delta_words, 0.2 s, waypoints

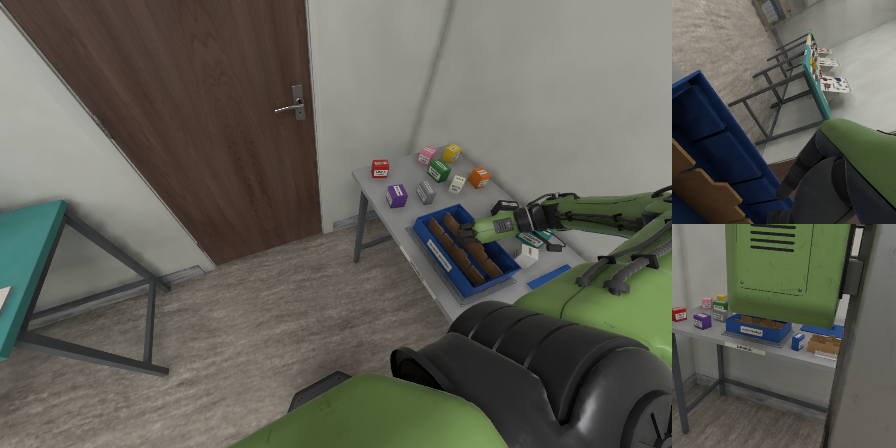R 377 588 407, -26 86 44, -94 -12 -31, 3, tips 15 34 124, 16 61 126, 7 43 74, -10 40 66. Base. Head -25 52. Camera 697, 0 79 61, 100 0 0

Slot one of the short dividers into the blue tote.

R right 0 ccw 1 close 1t500500500i500500500m500500499r500501499 B499500499
